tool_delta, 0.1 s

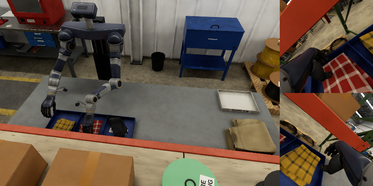R -665 1049 858, -4 95 -30, -14 -31 -94, 40, tips 15 19 125, 21 74 126, 4 74 126, -13 75 122, -27 77 110. L -398 1131 767, -3 99 -16, 14 16 98, 39, tips 15 -20 124, 21 -74 126, 4 -74 125, -13 -75 122, -27 -76 109. Base. Camera 1183, -1 70 71, 100 2 0

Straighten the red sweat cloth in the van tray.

R500500500500500500501t500500500l500500500 L504494501507500500501t500501500i500500500m500500500r500500500l500499500 B500500500
